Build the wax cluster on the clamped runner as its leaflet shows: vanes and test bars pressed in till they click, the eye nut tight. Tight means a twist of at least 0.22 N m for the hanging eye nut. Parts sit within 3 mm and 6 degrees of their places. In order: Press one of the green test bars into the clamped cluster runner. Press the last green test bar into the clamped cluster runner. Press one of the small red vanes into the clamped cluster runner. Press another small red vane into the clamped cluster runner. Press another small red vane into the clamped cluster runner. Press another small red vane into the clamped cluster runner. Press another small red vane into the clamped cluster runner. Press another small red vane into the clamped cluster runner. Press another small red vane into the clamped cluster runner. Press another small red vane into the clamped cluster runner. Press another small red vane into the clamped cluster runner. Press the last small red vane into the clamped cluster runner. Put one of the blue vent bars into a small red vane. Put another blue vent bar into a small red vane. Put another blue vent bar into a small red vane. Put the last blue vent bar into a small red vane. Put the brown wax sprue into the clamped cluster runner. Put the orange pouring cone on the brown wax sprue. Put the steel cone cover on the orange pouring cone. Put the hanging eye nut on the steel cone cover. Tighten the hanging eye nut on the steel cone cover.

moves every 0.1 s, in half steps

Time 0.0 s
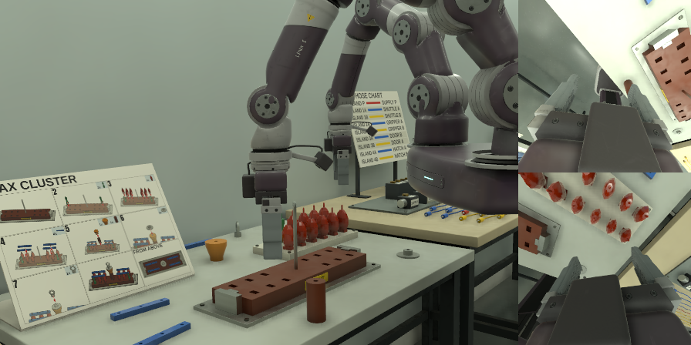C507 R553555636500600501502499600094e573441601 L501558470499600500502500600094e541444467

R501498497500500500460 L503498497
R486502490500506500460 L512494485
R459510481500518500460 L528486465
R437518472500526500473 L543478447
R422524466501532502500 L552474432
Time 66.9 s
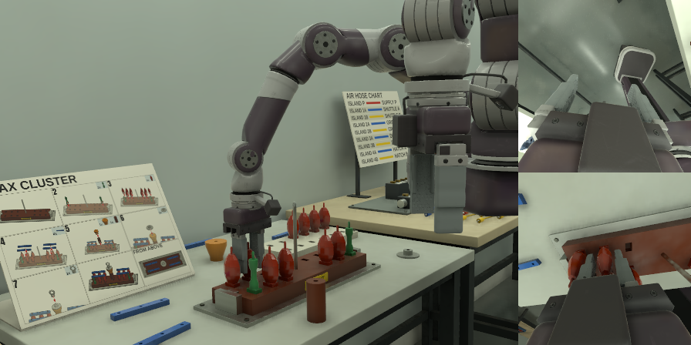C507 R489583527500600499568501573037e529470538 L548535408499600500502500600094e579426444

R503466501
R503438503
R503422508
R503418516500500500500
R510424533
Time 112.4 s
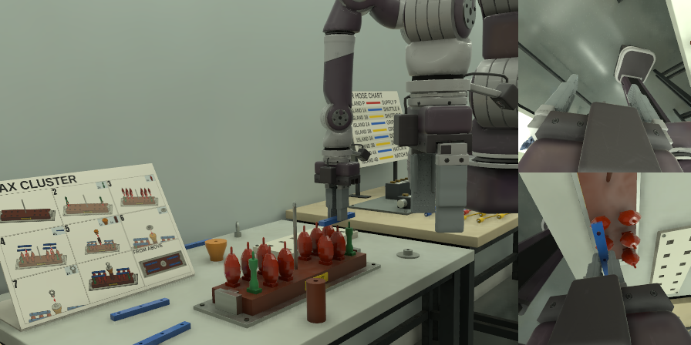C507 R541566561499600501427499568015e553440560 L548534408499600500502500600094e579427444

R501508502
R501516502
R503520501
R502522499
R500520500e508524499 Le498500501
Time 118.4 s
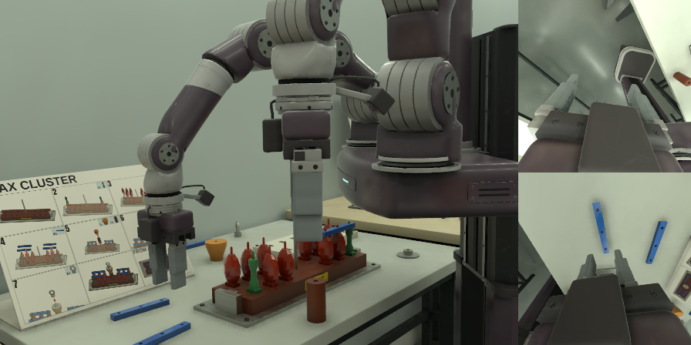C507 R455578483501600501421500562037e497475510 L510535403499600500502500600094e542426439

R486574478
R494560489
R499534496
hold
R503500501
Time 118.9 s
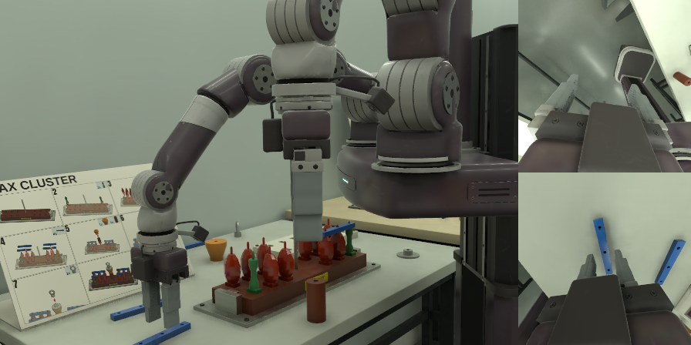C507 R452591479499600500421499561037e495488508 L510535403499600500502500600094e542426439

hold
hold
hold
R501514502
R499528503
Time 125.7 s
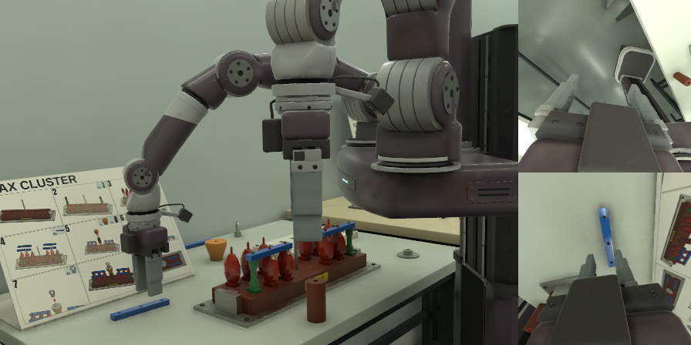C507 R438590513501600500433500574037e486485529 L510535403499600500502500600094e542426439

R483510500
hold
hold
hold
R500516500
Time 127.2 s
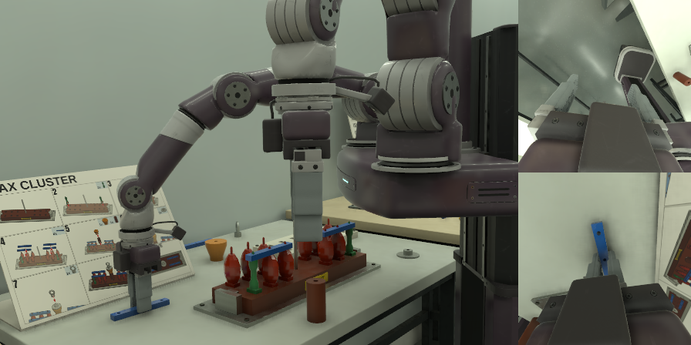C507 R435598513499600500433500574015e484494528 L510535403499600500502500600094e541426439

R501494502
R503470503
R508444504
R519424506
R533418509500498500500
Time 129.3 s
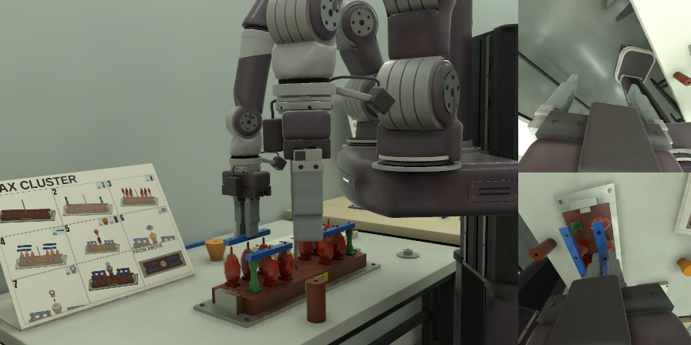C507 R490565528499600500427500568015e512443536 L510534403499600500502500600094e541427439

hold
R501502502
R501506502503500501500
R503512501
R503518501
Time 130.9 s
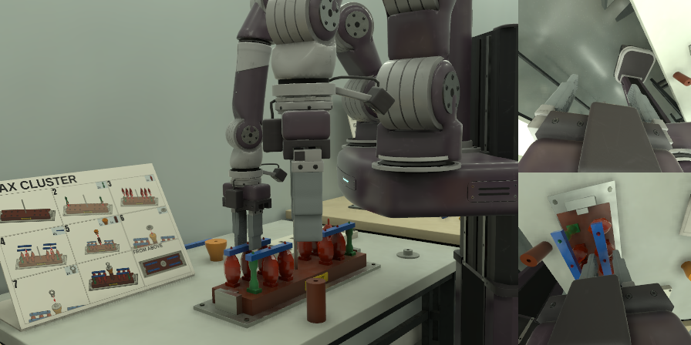C507 R489572528499600500426499568031e508448534 L510534403499600500502500600094e541427439

R500454506
R496440514
R493444528
R485454546
R477468566500500500500
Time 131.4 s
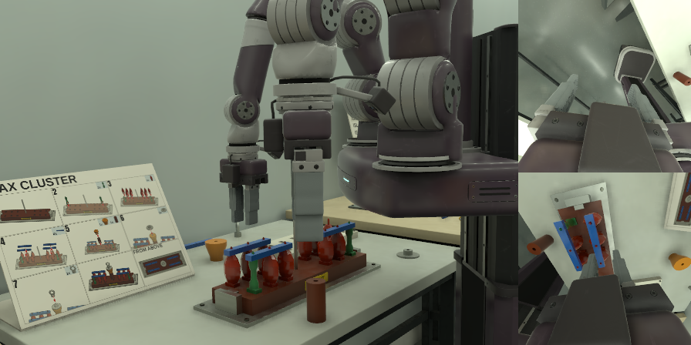C507 R487559534498600500427499568031e515438541 L510534403499600501502499600094e541427439

R469484581499500503500
R465500593
R464510600501502502500
R464518600503502503500
R464524600
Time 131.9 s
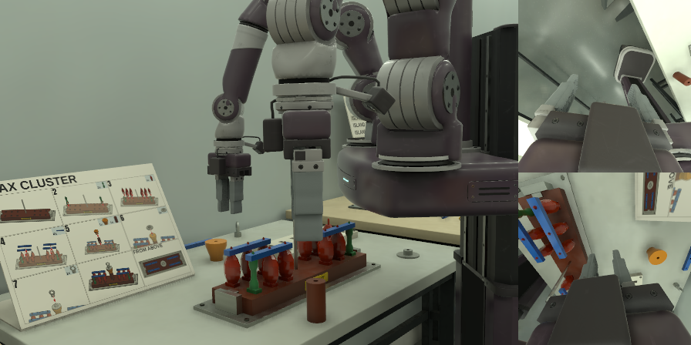C507 R478559558497600499427498568031e511440556 L510534403499600501502499600094e541427439

R465530598504502505500
R467534597
R467536597505500502500
R467536597505500502500
R468538594506502504500
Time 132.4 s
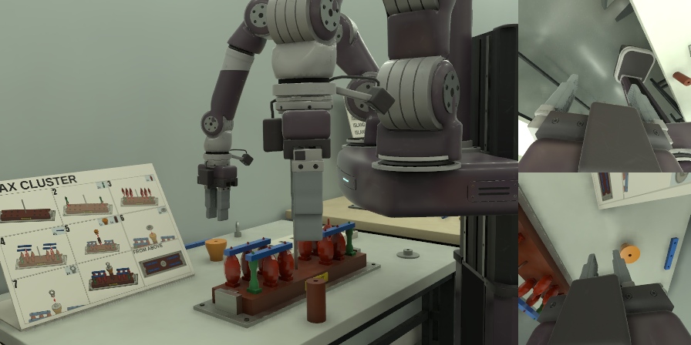C507 R468568584495600501428496569031e503451572 L510534403499600500502500600094e541427439

R468538594
R468538594505500502500
R466538595505500502500
R468538594505502502500
R468538594506502504500
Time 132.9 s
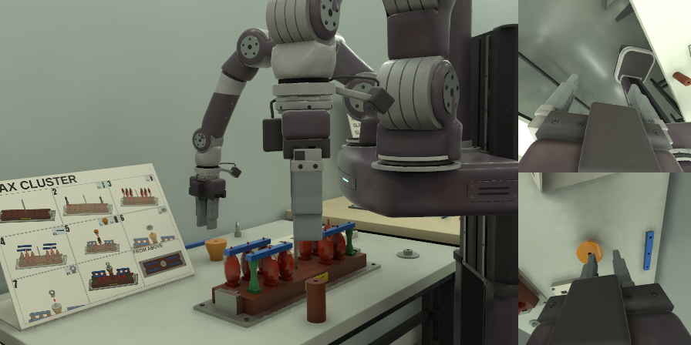C507 R459579610494600504428493569031e498467587 L510534403499600500502500600094e541427439

R468538594
R467536592
R469536585505502502500
R474532575
R478526563
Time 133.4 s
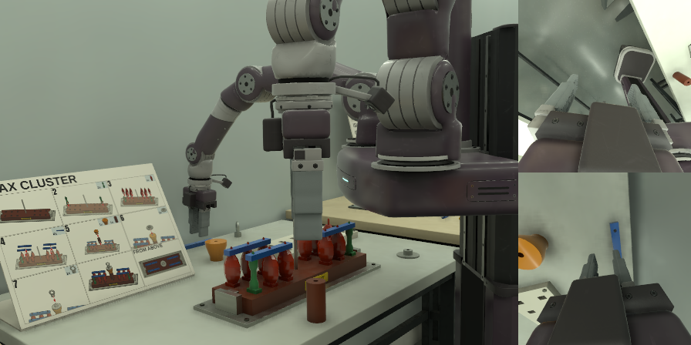C507 R450589634493600506429490570031e497488599 L510534403499600500502500600094e541427439

R486516543503500503500
hold
hold
R502498499
hold
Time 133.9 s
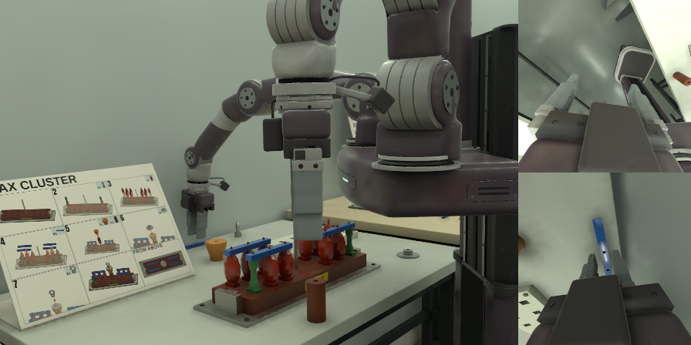C507 R448591640491599507429489570031e497494601 L510534403499600500502500600094e542427439

R500506500
R497520499
R497526499
R500522500
R502512499503500501500
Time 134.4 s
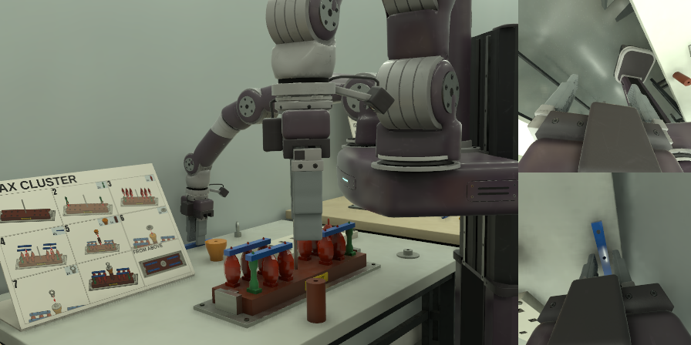C507 R447596640492599507429489570031e497500601 L510534403499600500502500600094e541427439

hold
hold
hold
hold
R502498499500500500470
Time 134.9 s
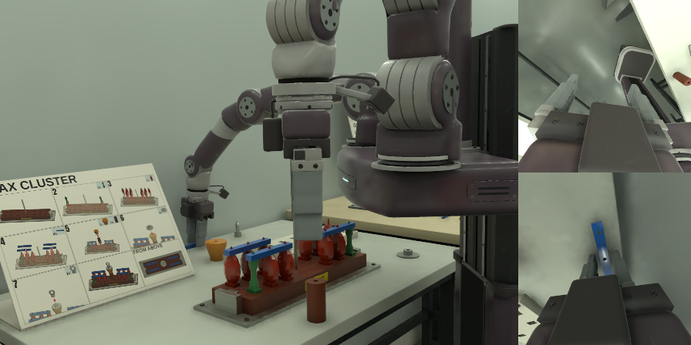C507 R447597640491599508429488570028e497500600 L510534403499600500502500600094e541427439

hold
hold
hold
R503484497
R505456496
R510436492
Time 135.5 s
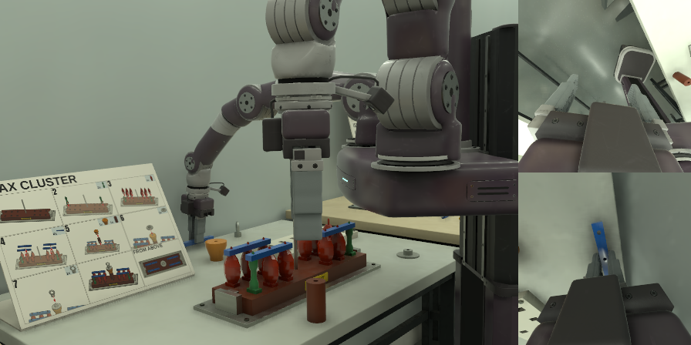C507 R448593639491599508429488570016e497495600 L510534403499600500502500600094e541427439

R517432488
R517446488
R510472492
hold
hold
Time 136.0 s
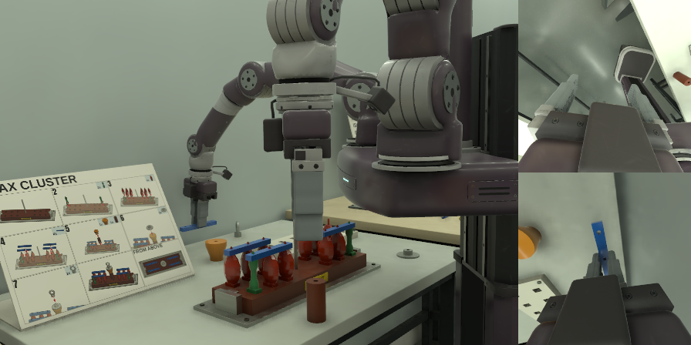C507 R450583637491599508429488570016e498483599 L510534403499600500502500600094e541427439

hold
B496500496
B483501486
B469503475
B461504469
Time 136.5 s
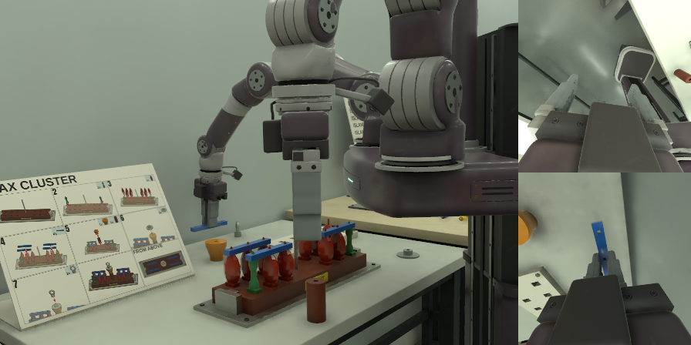C507 R462584641492599508432489573016e510483602 L511535405499600500506500600094e546426440

B463503471
B475502480
hold
hold
hold
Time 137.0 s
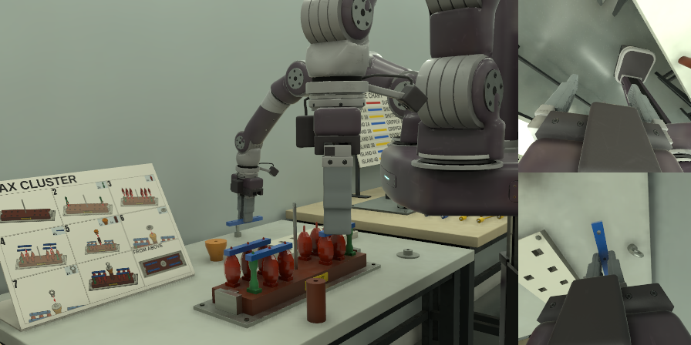C507 R482583646492599509437488577016e526484604 L518534408499600500512500599094e552427440

hold
hold
hold
hold
hold
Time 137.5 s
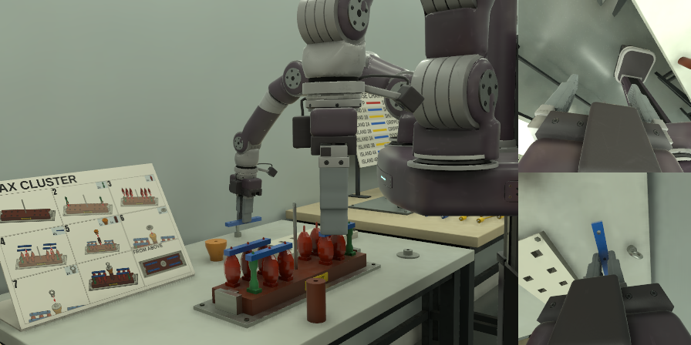C507 R483583646492599509437488577016e526483604 L518534408499600500512500599094e553427440

R514492474 L497500499
R533484450500498500500
R547476430497496499500
R554474419497494497500
R555474415497494497500
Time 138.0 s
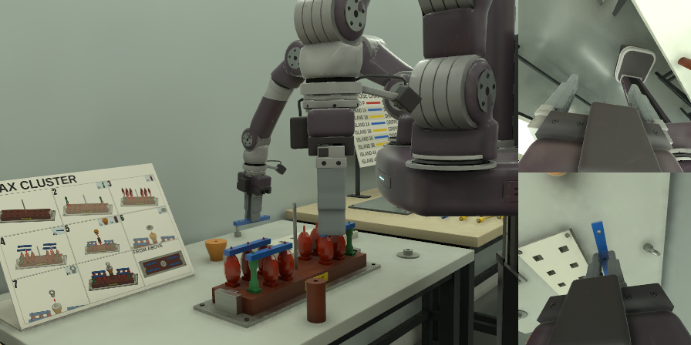C507 R491579633492599509435488575016e528469598 L518534408499600500512500599094e553426440

R555474415495496498500
R556474414495496498500
R556476414495496498500
R556476412497496497500
R558474411497496497500
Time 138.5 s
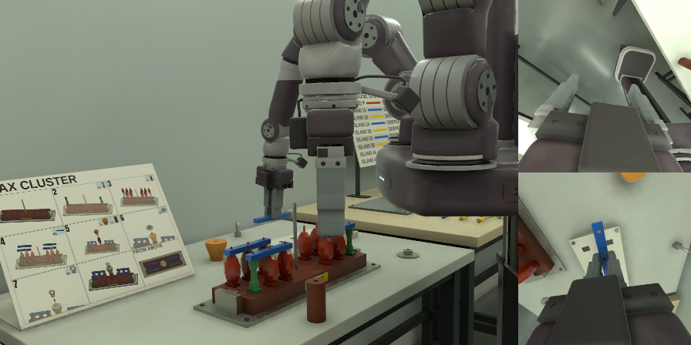C507 R505572609493600506432490572016e534454587 L518534408499600500512500599094e553427440

R558474411495494498500
R558476413
R558478413497496497500
R556480414497496497500
R551482422497496497500
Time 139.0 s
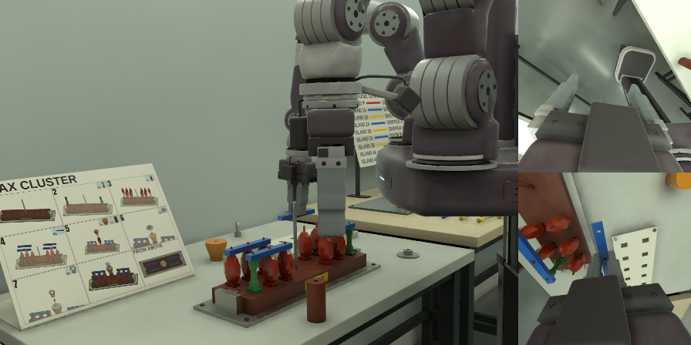C507 R520566585494600504429493570016e540443574 L518534407499600500512500599094e553427440

R547486430499496496500
R539494442499496496500
R530500453
R518502472
R507502491
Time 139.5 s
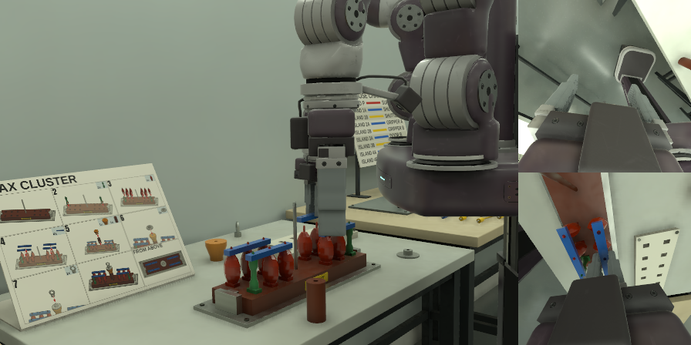C507 R529565571495600503427494568016e546440564 L518534407499600501512500599094e553427440

hold
hold
hold
hold
hold
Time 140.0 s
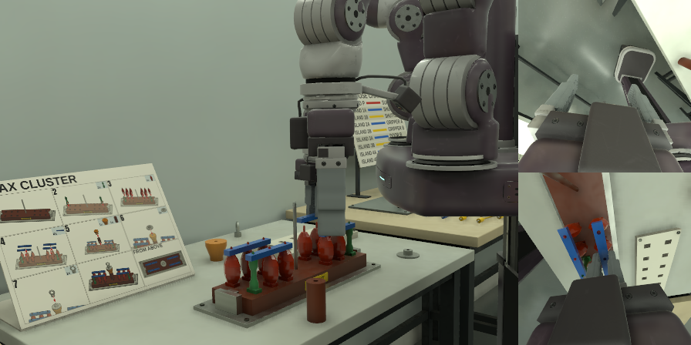C507 R529565571496600503427495568016e545440564 L518534407499600501512500599094e553427440

R504500501
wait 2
R500498500
hold
R500500500
R503504501
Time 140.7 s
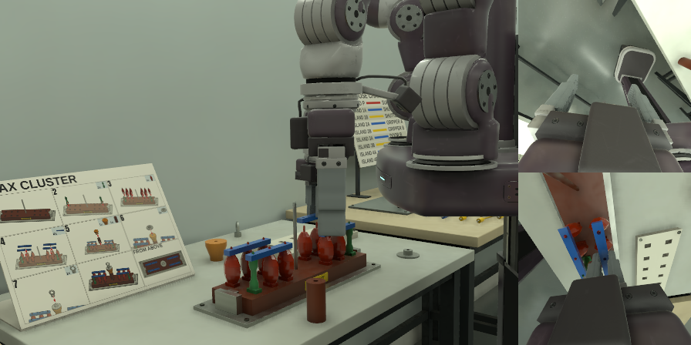C507 R529565571496600503427495568016e546441564 L518534407499600501512500599094e553427440

R503510501
R501516502
R500520500501498502500
R502524499
R500518500
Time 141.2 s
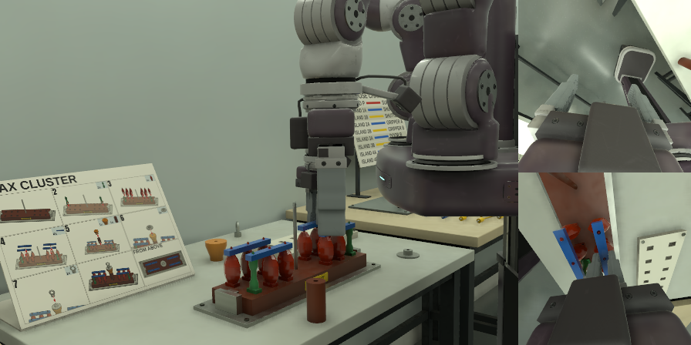C507 R529570571495600503426495567016e545446564 L518534407499600501512500599094e553427440

hold
hold
R500502500500500500540
R500502500498500501540
R501502502498500501540
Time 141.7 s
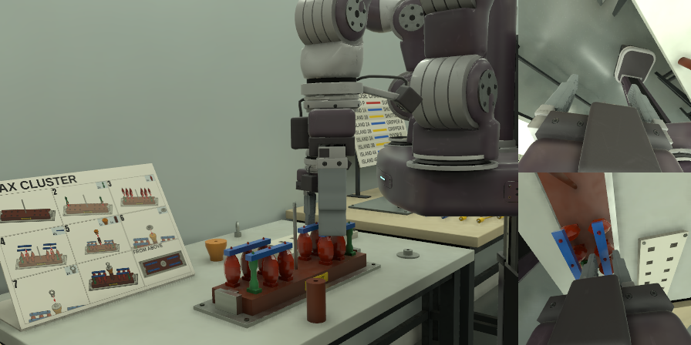C507 R529571571495600502426495567045e544446565 L518534407499600501512500599094e553427440

R501500502500500500513
R500494500
R501468497
R502440493
R500428481499502498500
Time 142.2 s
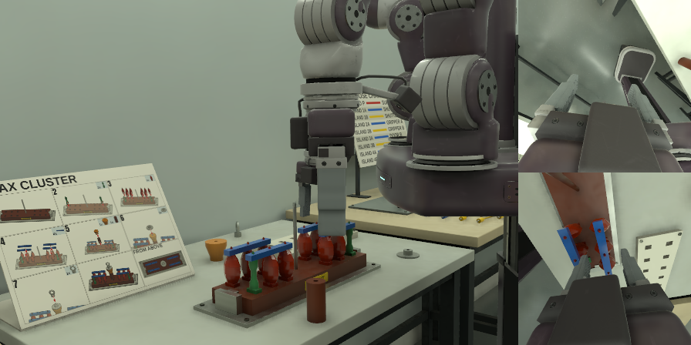C507 R529565571494600503426494567058e545440564 L518534407499600500512500599094e553427440

R497428467499504498500
R496438448499504498500
R496450429499504498500
R494466411497506499500
R492480399497508497500
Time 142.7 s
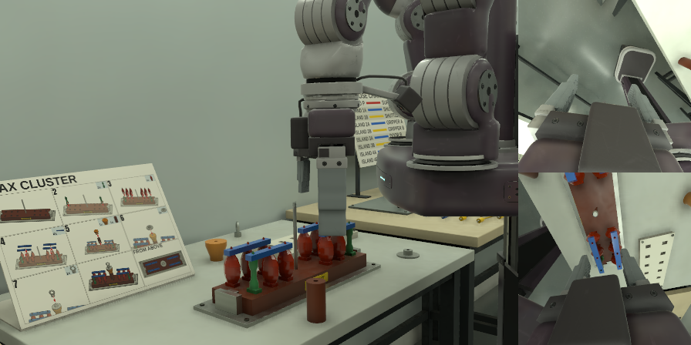C507 R528549555495600503429494571058e556428552 L518534407499600500512500599094e553427440

R492492395497508497500
R491502393495508498500
R491510393495508498500
R491518393495508498500
R492524395496508499500
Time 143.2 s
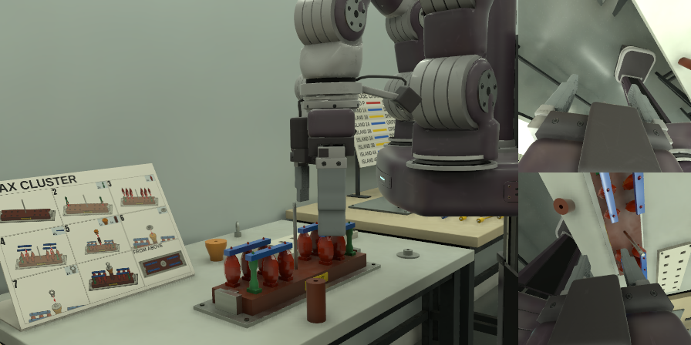C507 R524551526498600503435497576058e552431537 L518534407499600500512500599094e553427440

R493532398496508499500
R495544404495506498500
R494554413495506498500
R495564432496506499500
R497570450
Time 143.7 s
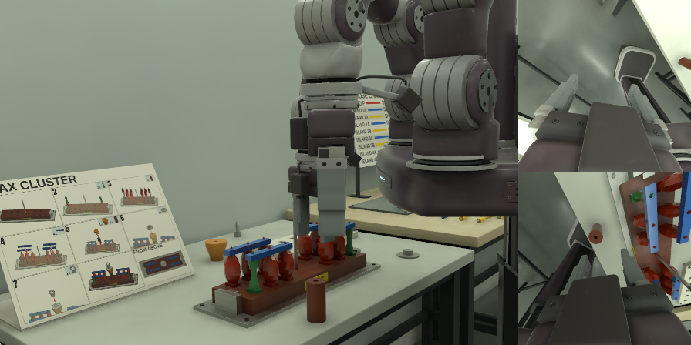C507 R522564501499600502440498580058e544443519 L518534407499600500512500599094e553427440

R500566470
R502558487
R503534497
R503510501
R503500501498502501500
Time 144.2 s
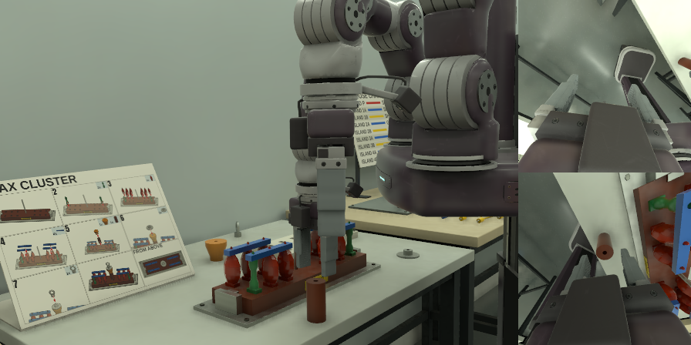C507 R521576497499600500440499580058e539453512 L518534407499600501512500599094e553426440

hold
hold
hold
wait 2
R499498504
hold
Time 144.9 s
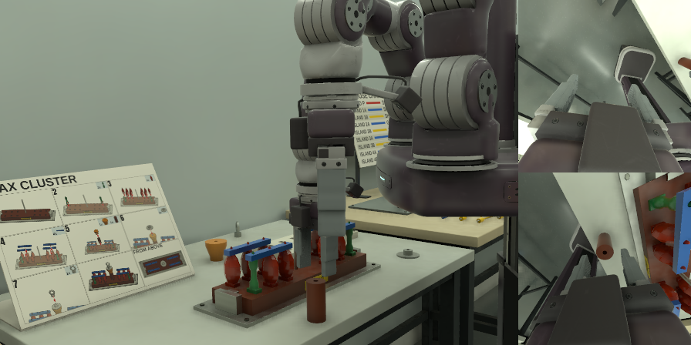C507 R521575497499600500441499581058e539453512 L518534407499600501512500599094e553427440

hold
hold
R500516500
R500532500
R502530499
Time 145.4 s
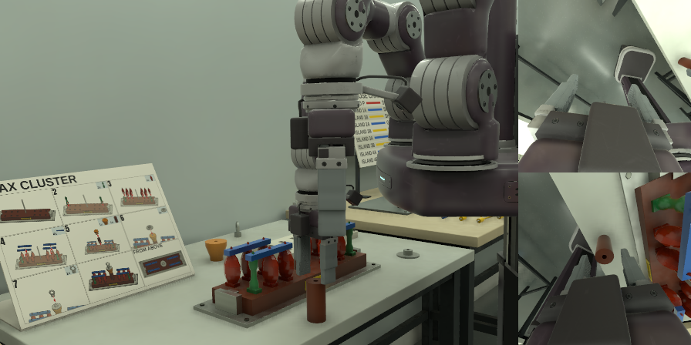C507 R521580497499600500441499581058e537456511 L518534407499600501512500599094e553427440

R502520499
R503510503
hold
R501498502
hold
